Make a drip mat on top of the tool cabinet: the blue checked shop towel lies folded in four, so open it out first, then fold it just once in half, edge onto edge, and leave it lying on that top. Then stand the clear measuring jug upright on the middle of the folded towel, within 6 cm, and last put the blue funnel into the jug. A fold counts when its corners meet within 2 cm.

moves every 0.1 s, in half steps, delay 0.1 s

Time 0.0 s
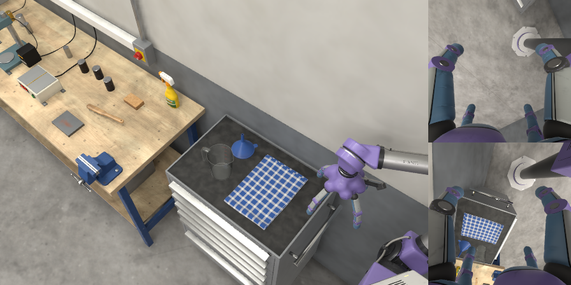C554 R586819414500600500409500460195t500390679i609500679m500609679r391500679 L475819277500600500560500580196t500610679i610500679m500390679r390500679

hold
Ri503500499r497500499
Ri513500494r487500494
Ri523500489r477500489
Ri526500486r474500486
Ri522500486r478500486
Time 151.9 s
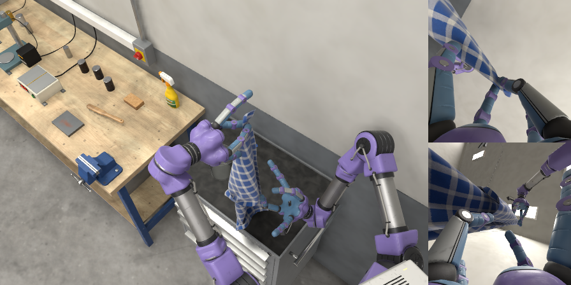C554 R528828425427431502569427499044t500468679i646500657m500532679r354500657 L506735431573525563434505575001t500509681i616500677m500489683r384500677

hold
R500500500500502500500
R500500500
hold
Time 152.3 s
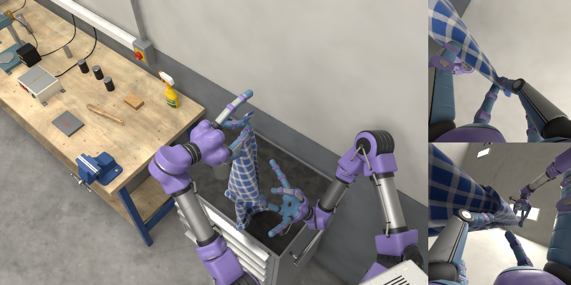C554 R527828424426433506567426493044t500468679i646500657m500532679r354500657 L506735431573525563434505575001t500509681i616500677m500489683r384500677

hold
hold
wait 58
R489500504502500496500
R480502506504500495500
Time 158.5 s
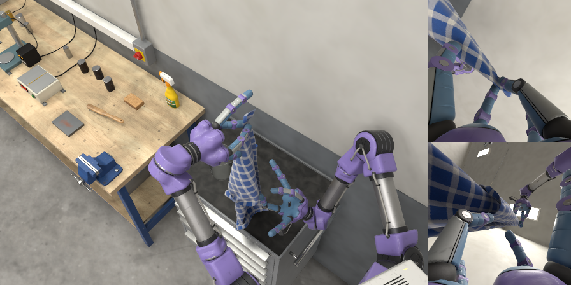C554 R527828425426433506567426494044t500468679i646500657m500532679r354500657 L506735431573525563434505575001t500509681i616500677m500489683r384500677

R476502509505500494500
R474502508505502494500
R476500509504502495500
R477498507502500495500
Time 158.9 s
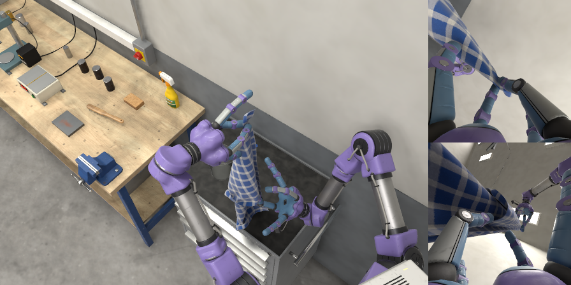C554 R522828426423436504564423490044t500468679i646500657m500532679r354500657 L506735431573525563434505575001t500509681i616500677m500489683r384500677

R481492507502500495500
R487486505502500496500
R488484501
R491484500
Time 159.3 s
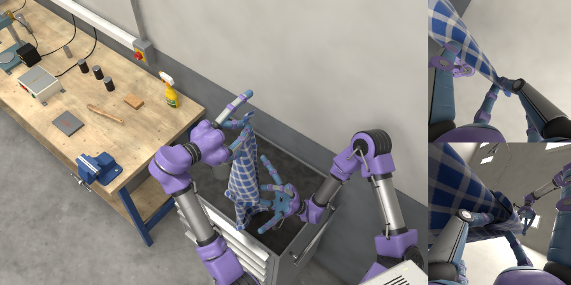C554 R518826428422438503562422489044t500468679i646500657m500532679r354500657 L506735431573525563434505575001t500509681i616500677m500489683r384500677

R496488500
hold
hold
hold
hold
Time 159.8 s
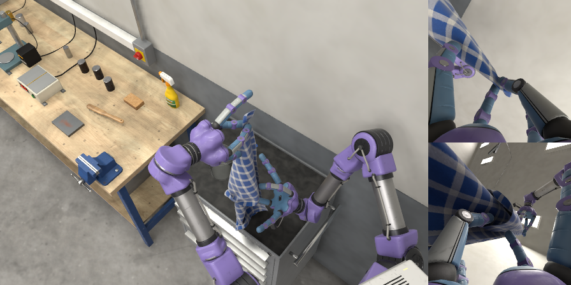C554 R517824428422438503561422489044t500468679i646500657m500532679r354500657 L506735431573525563434505575001t500509681i616500677m499489683r384500677

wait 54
Rt500505500m500495500
hold
Rt500505500m500495500
Rt500505500m500494500
Rt500505500m500495500
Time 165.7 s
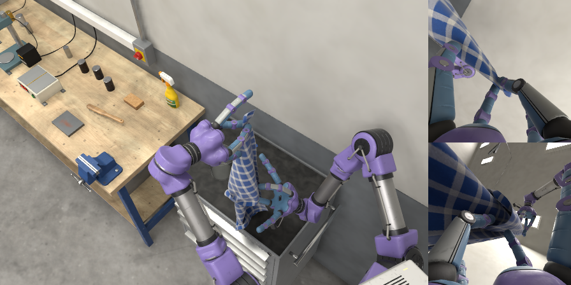C554 R517824428422438503561422489035t500473679i646500657m500527679r354500657 L506735431573525563434505575001t500509681i616500677m499488683r384500677

Rt500505500m500494500
Rt500505500m500494500
Rt500505500m500494500
Rt500505500m500494499
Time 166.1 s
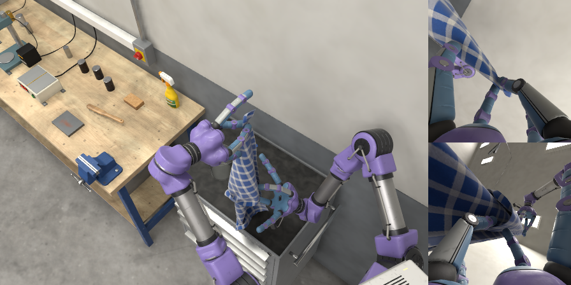C554 R517824428422438503561422489022t500479679i646500657m500521679r354500657 L506735431573525563434505575001t500509681i616500677m499488683r384500677

Rt500505500m500494499
Rt500505500m500494500
Rt500505500m500495500
Rt500505500m500495500
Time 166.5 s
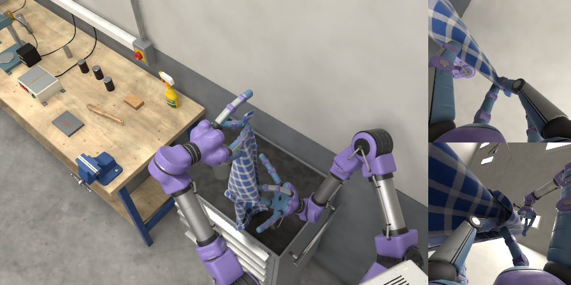C554 R517824428422438503561422489009t500485679i646500657m500515679r354500657 L506735431573525563434505575001t500509681i616500677m499488683r384500677

Rt500505500m500494500
Rt500505500m500494500
Rt500505500m500493502
Rt500507500m500492500
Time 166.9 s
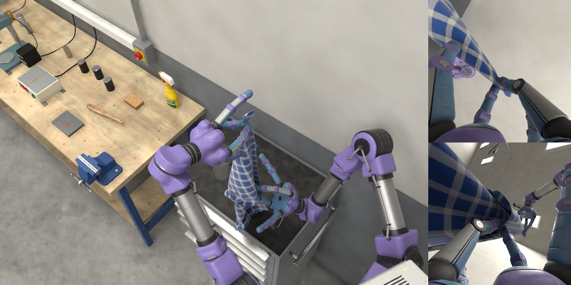C554 R517824428422438503561422489000t500490680i646500657m500510680r354500657 L506735431573525563434505575001t500509681i616500677m499488683r384500677

Rt500509499m500491498
Rt500510494i497500503m500483492r503500503
Rt500514491i493500506m500475487r507500506
Rt500517488i492500506m500470483r508500506
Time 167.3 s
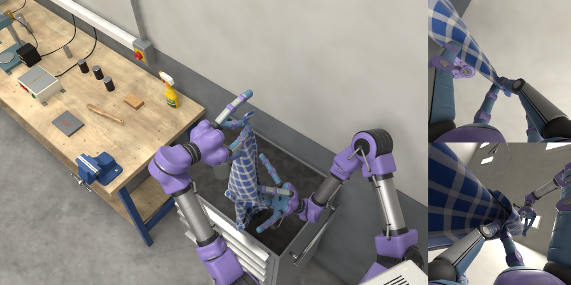C554 R517824428422438503561422489000t500493682i646500658m500511684r354500658 L506735431573525563434505575001t500509681i616500677m499488683r384500677

Rt500518489i492500506r508500506
Ri492500506r508500506
Ri492500505r508500505
Ri492500505m500473485r508500505
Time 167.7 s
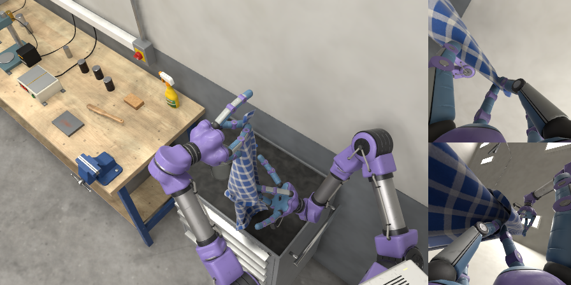C554 R517824428422438503561422489000t500492681i636500665m500509683r364500665 L506735431573525563434505575001t500509681i616500677m499488683r384500677

Ri492500505r508500505
Ri492500505r508500505
Ri492500505r508500505
Ri491500504r509500504
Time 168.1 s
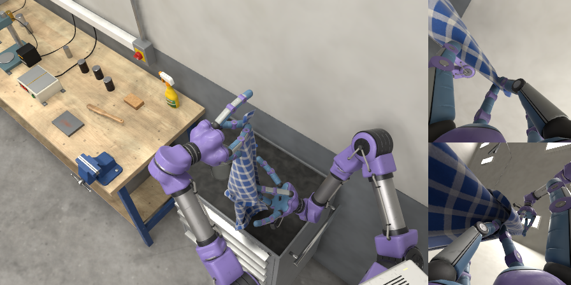C554 R517824428422438503561422489000t500492681i626500672m500508683r374500672 L506735431573525563434505575001t500509681i616500677m499488683r384500677

Ri493500503r507500504
Ri494500503r506500503
hold
hold
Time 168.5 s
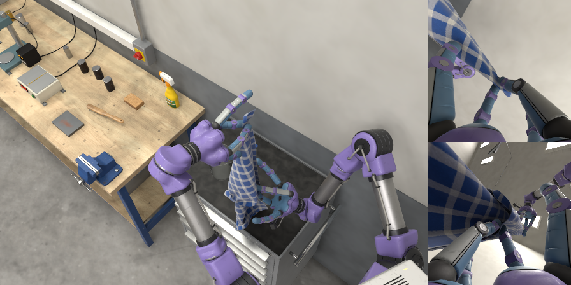C554 R517824428422438503561422489000t500492681i617500676m500508683r383500677 L506735431573525563434505575001t500509681i616500677m499488683r384500677

hold
hold
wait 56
R506498501497490503500
R513496501492480507500
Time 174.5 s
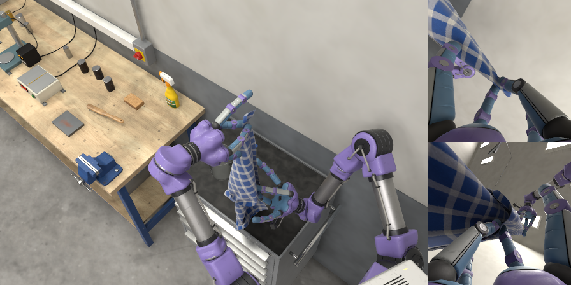C554 R517824428422438502562422490000t500492681i615500677m500508683r385500677 L506735431573525563434505575001t500509681i616500677m499489683r384500677

R521492503491474511500
R523490504492468512500
R526490505493464510500
R526490505496462509500
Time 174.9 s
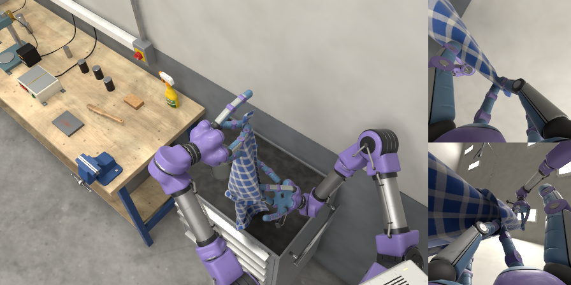C554 R522822428427432491567427508000t500492681i615500677m499508683r385500677 L506735431573525563434505575001t500509681i616500677m499489683r384500677

R523490508501462507500
R516490509505464502500
R512492512509464500500
R510492511511464496500
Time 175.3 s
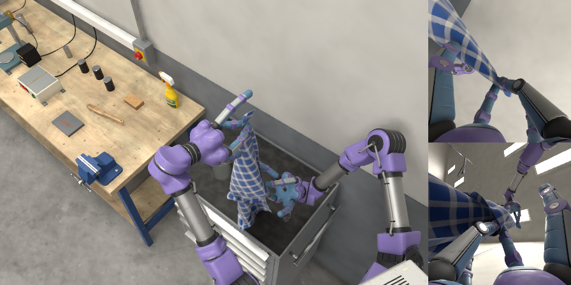C554 R526820429434430471565428526000t500492681i615500677m499508683r385500677 L506735431573525563434505575001t500509681i616500677m499489683r384500677

R508490512512464492500
R508490512515466491500
R508490512517468488500
R507490510517470486500
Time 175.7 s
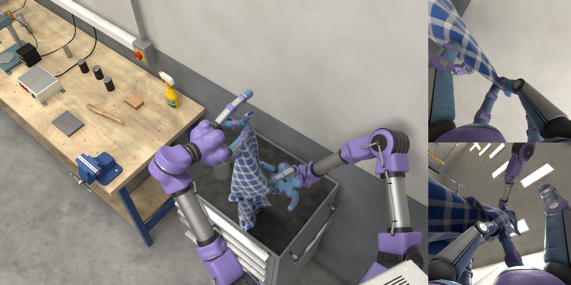C554 R528819430441438448552422534000t500492681i615500677m499508683r385500677 L506735431573525563434505575001t500509681i616500677m499489683r384500677

R508488510518472484500
R508488510519474482500
R508488512521478479500m501473485
R507486510523480478500
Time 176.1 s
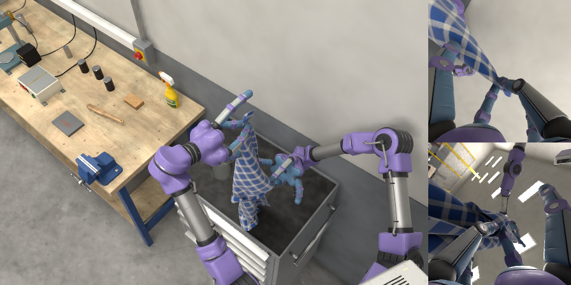C554 R530817432446453430535412532000t500492681i615500677m499508683r385500677 L506735431573525563434505575001t500509681i616500677m499489683r384500677

R505482509525482478500
R505480509525486478500
R505480509526490477500
R507480508529492476500
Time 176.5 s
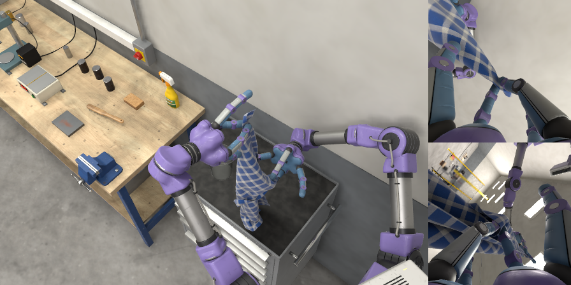C554 R532814434450476417516403518000t500492681i615500677m499508683r385500677 L506735431573525563434505575001t500509681i616500677m499489683r384500677

R506480507530494476500
R504480506530496476500
R504480506530500476500
R506478507530502476500
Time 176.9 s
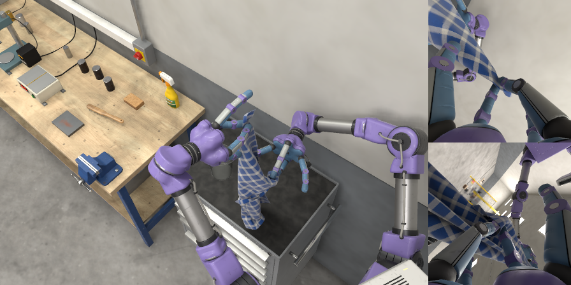C554 R533811435451504413498400497000t500492681i615500677m499508683r385500677 L506735431573525563434505575001t500509681i616500677m499489683r384500677

R508478506531504479500 L503500497
R508478506529504480500 L505502494498502499500
R505486504519504487500
hold
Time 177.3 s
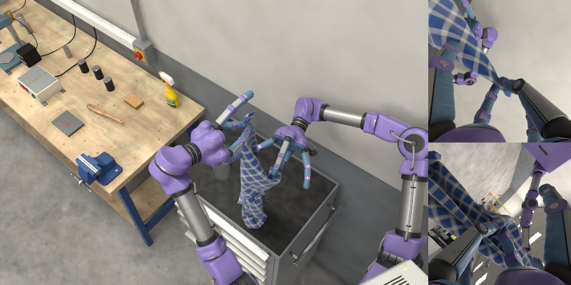C554 R534807437451529418483404477000t500492681i615500677m499508683r385500677 L506735430574525563434505575001t500509681i616500677m499489683r384500677

R500500500 L500500500
hold
hold
hold
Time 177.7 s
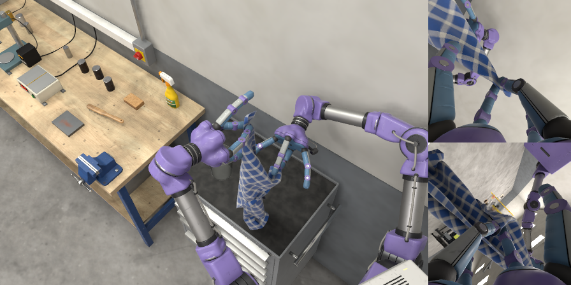C554 R534807437451531419482405475000t500492681i615500677m499508683r385500677 L506735430574525562435505575001t500509681i616500677m499489683r384500677

hold
hold
R500498500503500499500 L501500498
R505486502512504492500 L504500495500502500500
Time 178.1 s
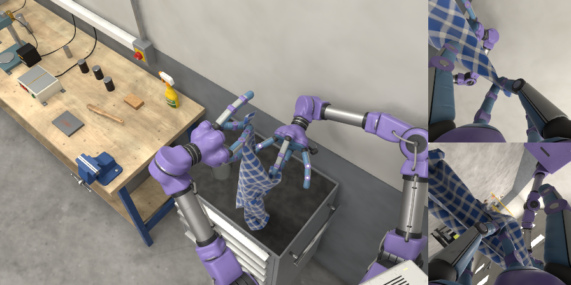C554 R534807437451531418482405475000t500492681i615500677m499508683r385500677 L506735430574525562435506575001t500509681i616500677m499489683r384500677

R512472508524508487500 L506502492498504499500
R519462511528510486500 L508502486498504499500
R521460512530512487500 L508502486498504499500
R523460513531512490500 L507504490498504499500
